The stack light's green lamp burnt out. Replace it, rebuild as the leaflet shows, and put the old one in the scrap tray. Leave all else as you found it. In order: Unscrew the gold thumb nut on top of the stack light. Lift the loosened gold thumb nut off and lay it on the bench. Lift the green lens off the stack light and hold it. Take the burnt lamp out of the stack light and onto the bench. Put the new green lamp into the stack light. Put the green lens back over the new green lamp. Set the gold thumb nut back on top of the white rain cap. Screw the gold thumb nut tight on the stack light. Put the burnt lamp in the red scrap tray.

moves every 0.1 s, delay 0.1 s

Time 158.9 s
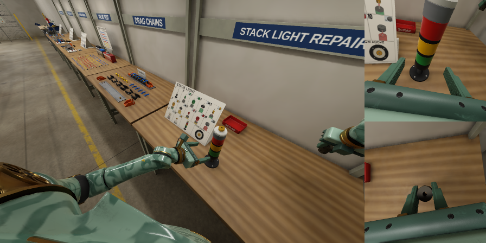C544 R651605328529589536578500437027e630537239 L525624335580543542547500412083e415605285

B513506517
R500500501 B517507523
B520508527
B523510530
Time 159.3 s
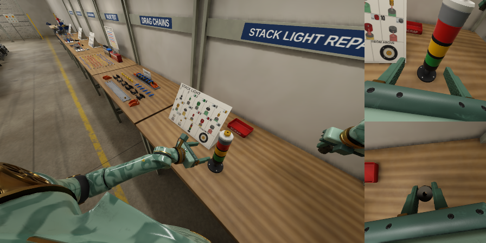C544 R651605328529589536578500437027e630537239 L525624335580543542547500412083e415605284

B525511533
B527512536
B529513538
B530513539
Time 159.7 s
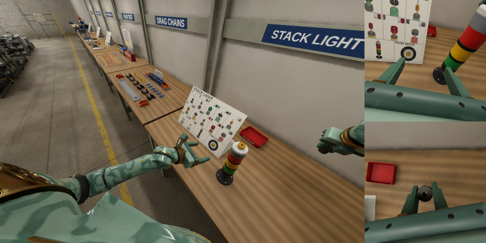C544 R651606328529589536578500437027e630537239 L525624334580543542547500412083e415605284

B530513540
B529513539
B529513538
B528512537
